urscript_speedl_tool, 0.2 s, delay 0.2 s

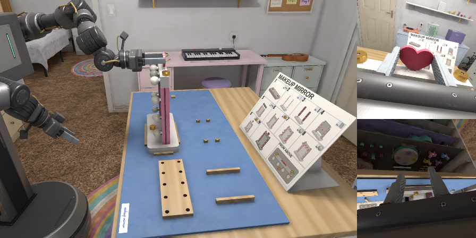R -397 498 760, 47 81 36, -60 -1 80, 44. L -64 237 911, 99 0 12, 12 0 -99, 61. Base. Camera 1386, 0 48 88, 100 0 0

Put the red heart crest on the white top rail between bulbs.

speedl(in_tool([0.000, 0.000, 0.000, 0.00, 0.00, 0.00]), a=5) # right
rq_move(152) # right
speedl(in_tool([0.014, -0.001, -0.004, 0.00, 0.00, 0.00]), a=5) # left
rq_move(136) # left
set_base([0.000, 0.000, 0.00])
